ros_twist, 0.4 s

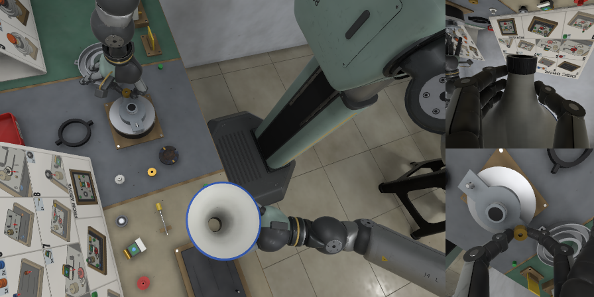R 520 -115 86, 1 0 -100, 79 -62 0, 18, tips 0 -17 145, 23 103 129, 0 18 146, -23 101 130. L 427 281 174, 89 -44 -12, 45 89 3, 38, tips 0 29 145, 23 -25 146, 0 -26 146, -23 -33 146. Base. Camera 550 296 766, -30 -26 -92, -92 35 20

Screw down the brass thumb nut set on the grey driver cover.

right_twist: {linear: {x: 0.001, y: -0.001, z: 0.000}, angular: {x: 0.00, y: 0.01, z: -1.66}}
right_gripper: {position: 0.001}
right_thumb: {thumb_x: 0.000, thumb_y: 0.017, thumb_z: -0.006}
right_index: {index_x: 0.000, index_y: -0.020, index_z: 0.017}
right_middle: {middle_x: 0.000, middle_y: -0.028, middle_z: -0.012}
right_ring: {ring_x: 0.000, ring_y: -0.026, ring_z: 0.021}
left_twist: {linear: {x: 0.000, y: 0.000, z: 0.000}, angular: {x: 0.00, y: 0.00, z: 0.00}}
left_gripper: {position: 0.023}
left_thumb: {thumb_x: 0.000, thumb_y: 0.000, thumb_z: 0.000}
left_index: {index_x: 0.000, index_y: 0.000, index_z: 0.000}
left_middle: {middle_x: 0.000, middle_y: 0.000, middle_z: 0.000}
left_ring: {ring_x: 0.000, ring_y: 0.000, ring_z: 0.000}
cmd_vel: {linear: {x: 0.000, y: 0.000}, angular: {z: 0.000}}
